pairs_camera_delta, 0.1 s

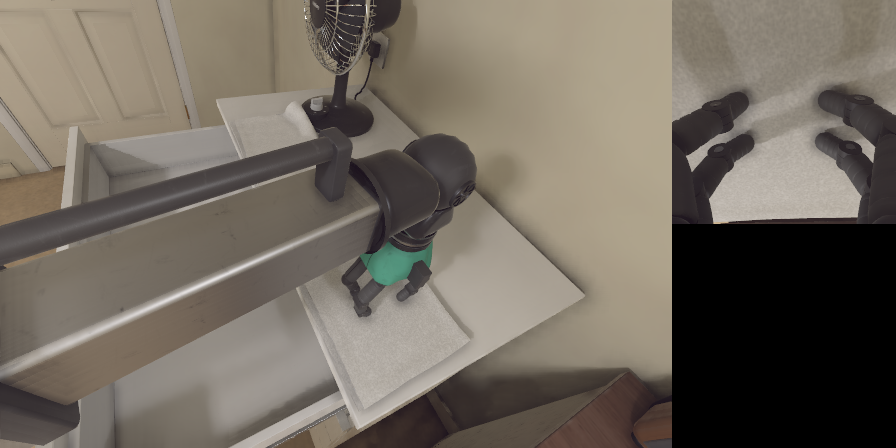R 69 109 480, -12 65 75, 90 -26 36, 50, tips 19 -33 147, 18 33 146, -18 33 147, -18 -33 147. Camera 602, 12 -65 -75

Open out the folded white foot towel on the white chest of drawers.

position x=+8 y=+13 z=-10 rotation rx=-0.1 ry=+0.0 rz=+0.0 grip=+1 thumb thumb_x=+0 thumb_y=+0 thumb_z=+0 index index_x=+0 index_y=+0 index_z=+0 middle middle_x=+0 middle_y=+0 middle_z=+0 ring ring_x=+0 ring_y=+0 ring_z=+0
